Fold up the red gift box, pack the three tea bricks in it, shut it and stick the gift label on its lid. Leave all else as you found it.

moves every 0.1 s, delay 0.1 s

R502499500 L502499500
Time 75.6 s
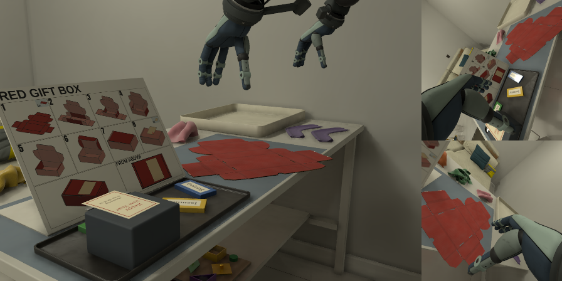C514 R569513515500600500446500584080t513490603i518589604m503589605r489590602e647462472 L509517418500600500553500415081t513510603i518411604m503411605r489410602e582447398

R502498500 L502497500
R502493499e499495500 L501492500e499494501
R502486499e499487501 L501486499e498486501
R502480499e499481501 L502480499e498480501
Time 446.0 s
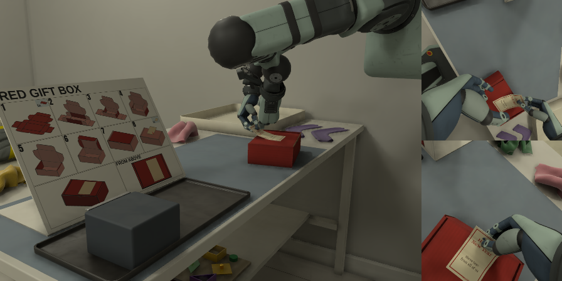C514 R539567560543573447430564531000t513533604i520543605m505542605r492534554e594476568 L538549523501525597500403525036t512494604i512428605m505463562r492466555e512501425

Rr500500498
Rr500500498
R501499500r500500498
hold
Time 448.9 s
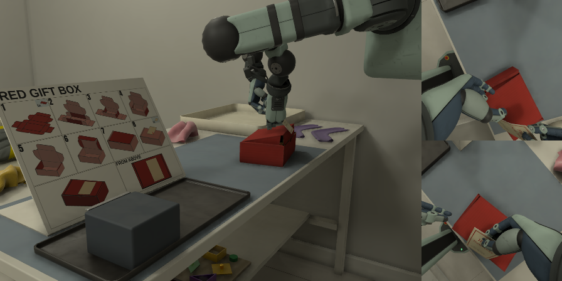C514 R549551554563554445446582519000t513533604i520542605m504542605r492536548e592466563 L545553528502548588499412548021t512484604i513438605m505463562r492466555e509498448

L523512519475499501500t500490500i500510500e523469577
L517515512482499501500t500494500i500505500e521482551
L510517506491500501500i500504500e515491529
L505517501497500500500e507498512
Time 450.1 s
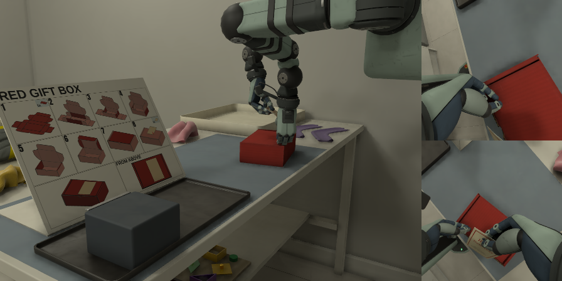C514 R549551554563554445446582519000t513533604i520542605m504542605r492536548e593466563 L554571535499573568500432573000t513470604i514455604m505463561r492466555e519488484

L500481494503500500500i498489503e495477495
L500477494504500500500i499494501
L501481494503500500500i500502499
L501488497i501504499
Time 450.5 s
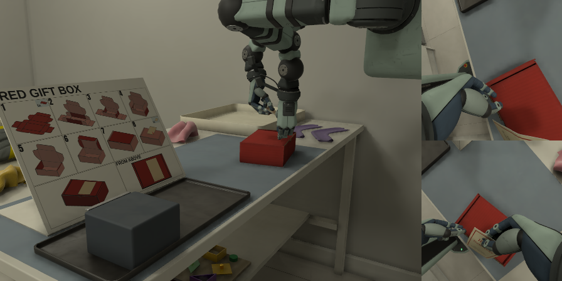C514 R549551554563554445446582519000t513533604i520542605m504542605r492536548e592466563 L554563534499570571499429570005t512472604i512445607m505463563r492466556e517481482

hold
hold
Li500501500
hold
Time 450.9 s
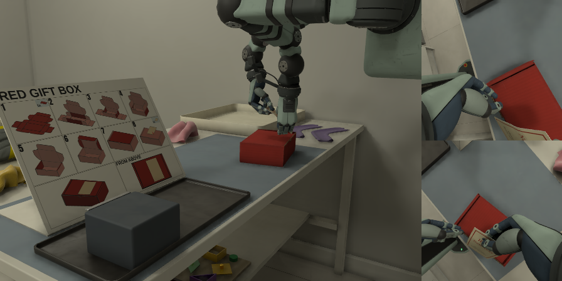C514 R549551554563554445446582519000t513533604i520542605m504542605r492536548e592466563 L554562533499570572499428570003t512472604i513449606m505463563r492466556e517480481

hold
hold
R502499499
hold
R502500499
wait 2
R496504503500503501500
R491508507500506501500
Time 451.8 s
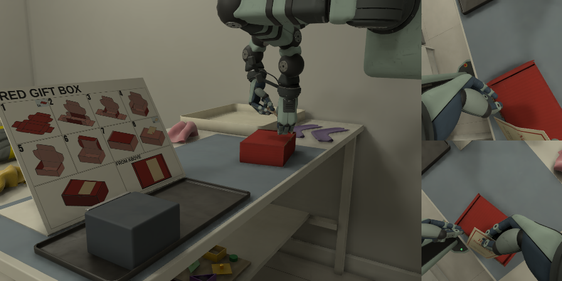C514 R550551554563554445446582519000t513533604i520542605m504542605r492536548e593466563 L554562533499570572499428570003t512472604i513449606m505463563r492466556e517480481

R493510506500505500500
R497510503500503500500
R499510501
R498509502501500501500
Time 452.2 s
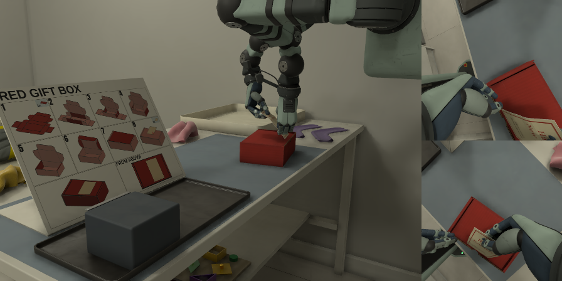C514 R546555556559555441447582522000t513533604i520542605m504542605r492536548e591472563 L553562533500570571499429570003t512472604i513449606m505463563r492466556e517480481

R496509502501500502500
R495508502501500502500
R496508502502500503500
R496509502503500505500
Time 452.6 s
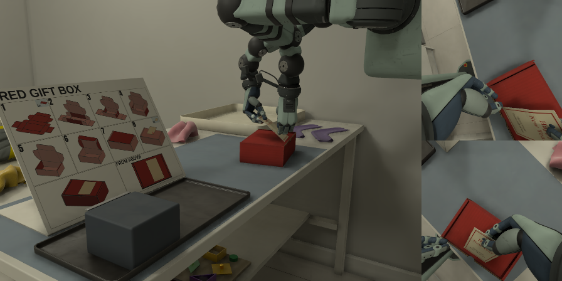C514 R544559557558556441445581523000t513533604i520542605m504542605r492536548e590476561 L554562533499570572500428570003t512472604i513449606m505463563r492466556e517480481

R497511502503500507500
R498512501503500508500
R500511500503500508500
R501510499503500507500
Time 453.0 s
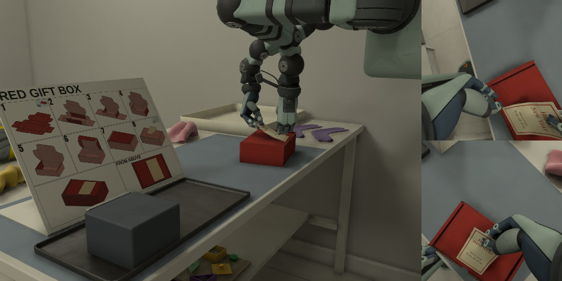C514 R542563558554563443440575526000t513533604i520542605m504542605r492536548e591477564 L554562533499570572499428570003t512472604i513449606m505463563r492466556e517480481

R501505499502501505500
hold
R501499499
hold
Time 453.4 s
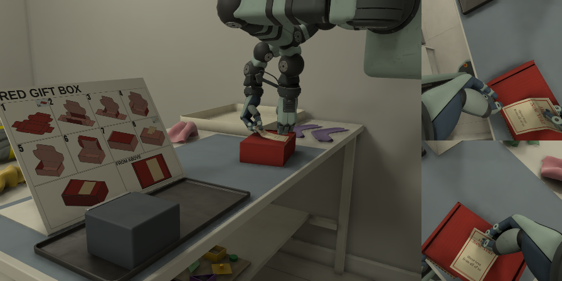C514 R541567559548569445434569529000t513533604i520542605m504542605r492536548e594476567 L554562533499570571499429570003t512472604i513449606m505463563r492466556e517480481

L502499500501499500500
L504500508502495497500
L507502517504490493500
L509503526506486489500
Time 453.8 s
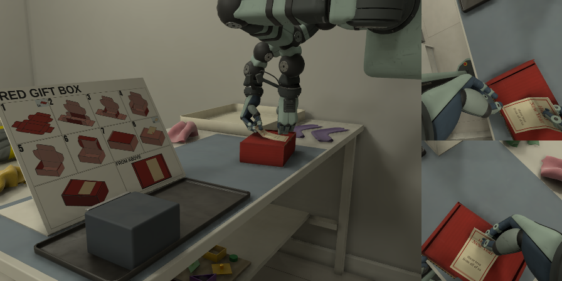C514 R541567558548569445434569529000t513533604i520542605m504542605r492536548e594476567 L554562535498569572496428569003t512472604i513449606m505463563r492466556e517480481

L510504531507483488500
L509507528506486490500
L508510522504491493500
L505512513502495497500
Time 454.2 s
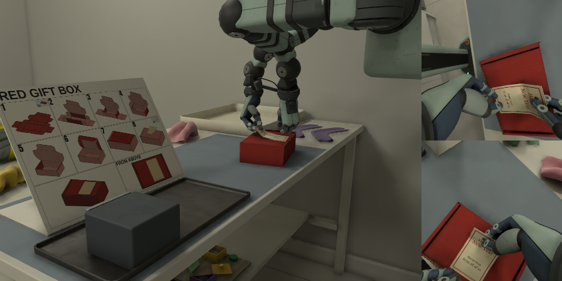C514 R541567559548569445434569529000t513533604i520542605m504542605r492536548e594477567 L557564547493563577471425559003t512472604i513449606m505463563r492466556e518486483

L503512505
L502512500
Rt501506498i499497499m500497498 L500510500
R502499498t500502500i500499500m500499500 L500506500
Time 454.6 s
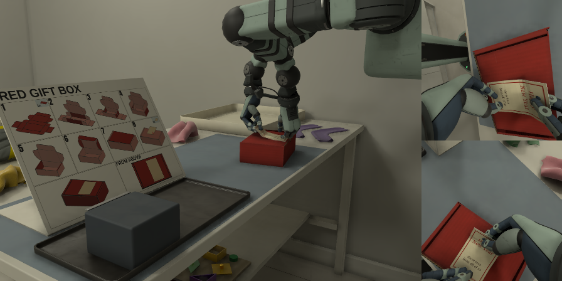C514 R541567558548569445434569529000t513533604i520542605m504542605r492536548e594476567 L559569550491562578466425556002t512472604i513451605m505463563r492466556e520490485

R504498498t500499500i500501500m500501500
R504497498 Li499494501
R503496499t500501500i500499500m500499500 Li499492501
R499496500i500501500m500499500 Li498491502
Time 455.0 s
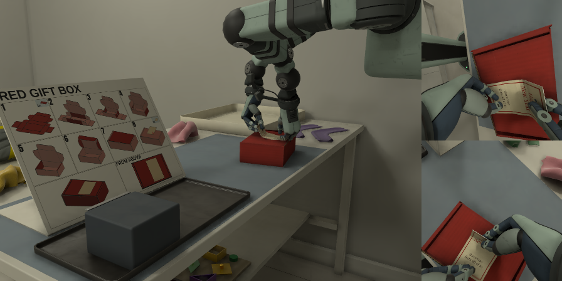C514 R542566558548569445434569529000t513531605i520541605m504543605r492536548e594476568 L559570551491562578466425556000t512472604i514455604m505463563r492466556e520491485

R496497501501500502500t501501499i501505501m500501500 Li498490502
R493499502502500504500t501497499i501507500m500505500 Li498490503
R490499504503500506500t500491499i500514499m500512500r500499503 Li498488503
R488498505503500506500t500489500i500516498m500516499r500499504
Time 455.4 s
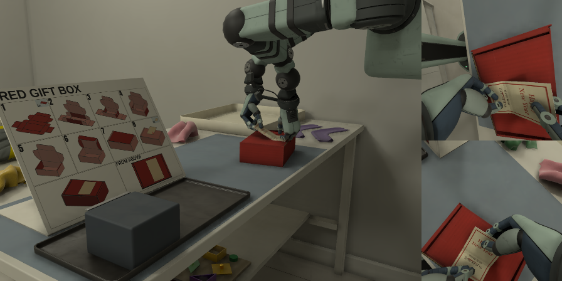C514 R541566558546571446432567530001t513531604i521545606m504544606r492536548e594475568 L558570551491562578466424556000t512472604i514455603m505463563r492466556e520491485

R487497505503500507500t499490501i498517497m500518498r500499505 Li498486503
R488493505504500510500t500495500i499507499m501514497r500499504 Li498486503
R490487505505500513500t500499500i499500501m501510498r500499503 Li498486503
R494485502506500512500i500496502 Li498486503
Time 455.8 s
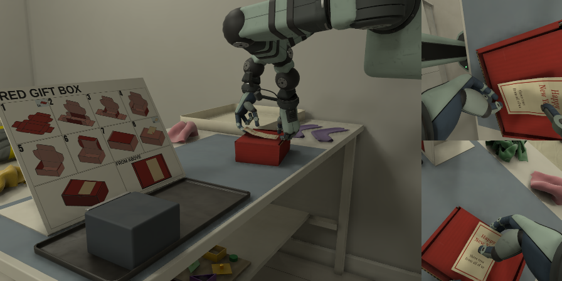C514 R535565560538578450425558533030t513520605i520563603m505563604r492534553e595474569 L558570551491562578466424556001t512472604i514453605m505463563r492466556e520491485

R496486501505500511500m501501501r500500501e512493512 Li498486502
R498491500m501498501e508498508 Li498485502
R500497500501500502500m500496502
Ri500499500m500495501 L501503497i497484502
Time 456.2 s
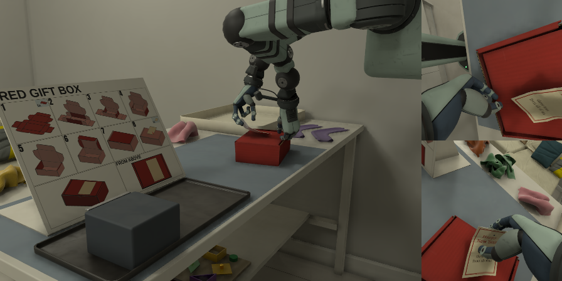C514 R533560562526585455418544536030t513520604i520559605m506566604r492534555e600470574 L558570551491562578466424556002t512471604i513452605m505463563r492466556e520491485

Rm500495501
Rm500495501
Li497483502
Rm499497500
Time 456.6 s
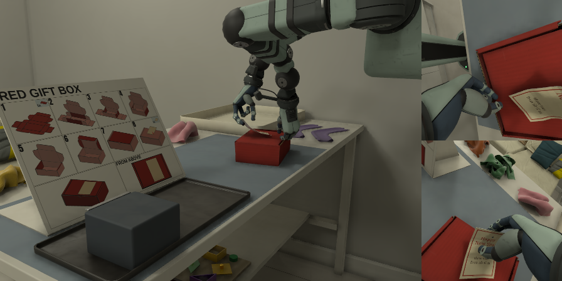C514 R532560562526586455417544536026t513520604i520559605m506560605r492534555e600470574 L558570551491562578466424556002t512471604i513452605m505463563r492466556e520491485

Rm499498500
hold
Li497482502
hold
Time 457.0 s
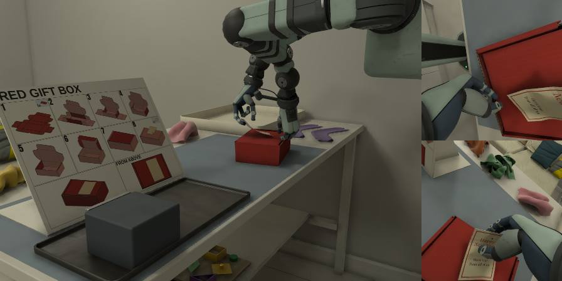C514 R532560562526586455417544536025t513520604i520559605m505557605r492534555e600470574 L558570551491562578466424556002t512471604i513451605m505463563r492466556e520491485

Rt500502500i500498500m500499500 L502501497
R499500500t500501500i501500500 L502497497i497481502
R498501501t500504499i500499500m500497499r500500499 L502493496
R497502502m500498499r500500498 L502490496i498485502e498497498
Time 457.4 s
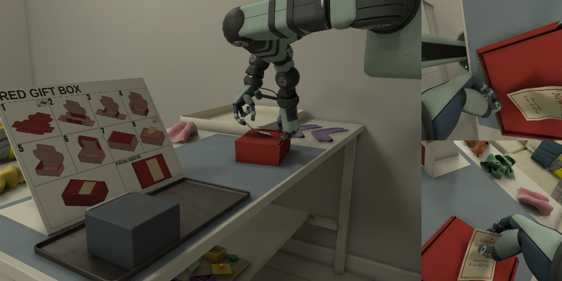C514 R532560562526586455418544536023t513521604i520558605m505557606r492534555e600470574 L558569551491562578466424556004t512471604i513447606m505463563r492466556e520490485

R497502501t500504499i500498499m500498499 L497489493i498490501e495498493
R496502501t500502500i500498500r500500498 L486493484i499497500
R496501501i500499500r500500498 L477496475501499500500i501507499
R497501501m500499500 L474499472i501512499
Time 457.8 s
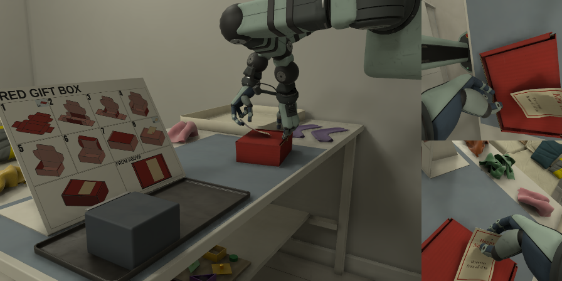C514 R530561563526586455417544536017t513525603i520556605m505554604r492534553e599471572 L556566548491562578466425556011t512472604i511434607m505463563r492466556e517489481

Rt500501500i500499500r500501499 L478502476i501511499
Rm500498500 L488507485i501509498
Rt500501500 L496512493i501505499
Rt500501500i500499500 L499513497
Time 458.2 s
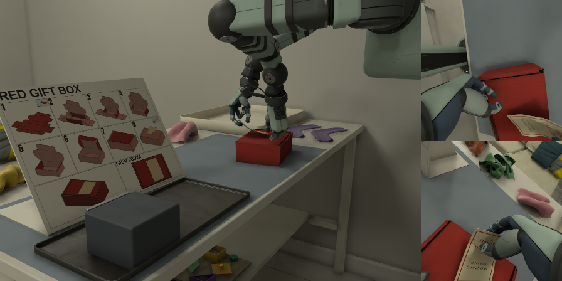C514 R529562563526586455418544536016t513526604i520556605m505553604r492535551e598472572 L547566538490562578465424555005t512472604i512446606m505463562r492466556e512488470

R501500500t500501500 L500511498i500501500
Rt500501500i500499500m500499500
Rt500501500i500499500 L500504499i499495501
Rt500501500 Li499493502
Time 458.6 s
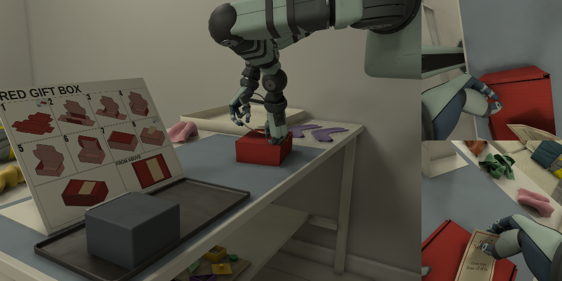C514 R529562563526586455417543536014t513527604i520554605m505552604r492535551e598472572 L547570537491561578465424555000t512471604i514455604m505463562r492466556e512490469

Rt500501500i500499500m500499500 Li498491502
Rt500501500i500499500 L499502500i498489503
Li498488503
R500499500t499501500i500499500m500499500 Li498487503
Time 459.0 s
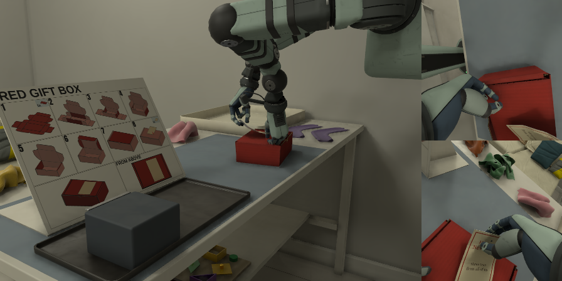C514 R529562563526586455417544536011t513528604i520553605m505551604r492535551e598473572 L547571537491561578465424555000t512471604i514456603m505463562r492466556e512491469

Li498486503
Rt500501500i500499500 Li497485503
Rt500501500i500499500m500499500 Li497484503
Rt500501500 Li497483503
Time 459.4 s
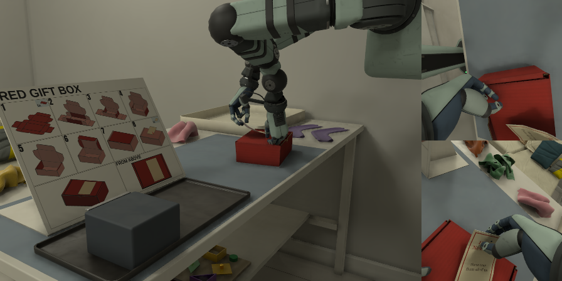C514 R529562563526586455417544536009t513529604i520552605m505550604r492535551e598473571 L547570537490561578465424555000t512471604i514455604m505463563r492466556e512490469

Rt500501500i500499500 Li497482504
Rt500501500m500499500 Li497482504
Rt500501500i500499500 Li497481503
Rt500501500 Li497481503
